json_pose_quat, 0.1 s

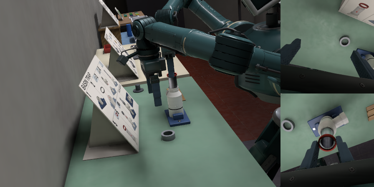R 354 -156 192, 0 0 -100, -25 -97 0, 38. L 462 92 206, 0 0 -100, 0 -100 0, 110. Base. Camera 580 1056 569, -7 -94 -34, -98 13 -15
{"right": {"position": [0.354, -0.156, 0.192], "rotation": [0.001, 0.992, -0.126, -0.001], "gripper": 0.038}, "left": {"position": [0.462, 0.092, 0.206], "rotation": [0.000, -1.000, 0.000, 0.000], "gripper": 0.110}, "base": [0.000, 0.000, 0.000]}

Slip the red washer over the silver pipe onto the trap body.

{"right": {"position": [0.354, -0.156, 0.188], "rotation": [0.002, 0.992, -0.127, 0.000], "gripper": 0.029}, "left": {"position": [0.463, 0.092, 0.206]}}
